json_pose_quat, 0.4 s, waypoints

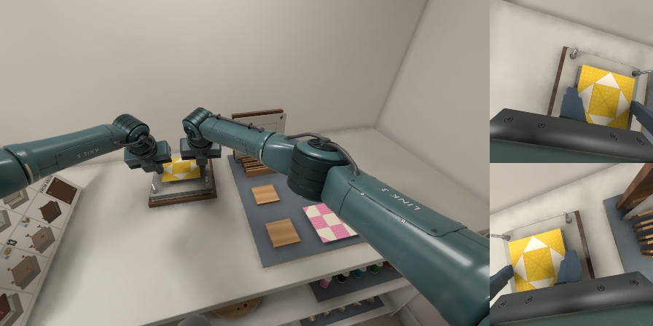R 681 8 67, 43 5 -90, -1 -100 -6, 0. L 678 139 65, 42 -5 -90, 2 -100 7, 0. Base. Head -12 38. Camera 114 -17 497, 77 -16 -61, -20 -98 0
{"right": {"position": [0.681, 0.008, 0.067], "rotation": [0.030, -0.975, 0.013, -0.219], "gripper": 0.000}, "left": {"position": [0.678, 0.139, 0.065], "rotation": [0.030, 0.976, 0.019, 0.217], "gripper": 0.000}, "base": [0.000, 0.000, 0.000], "head": [-0.201, 0.660]}

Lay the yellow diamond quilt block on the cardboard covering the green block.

{"right": {"position": [0.679, 0.018, 0.065], "rotation": [0.042, -0.975, 0.008, -0.219]}, "left": {"position": [0.677, 0.131, 0.065], "rotation": [0.041, 0.975, 0.014, 0.217]}, "head": [-0.200, 0.659]}
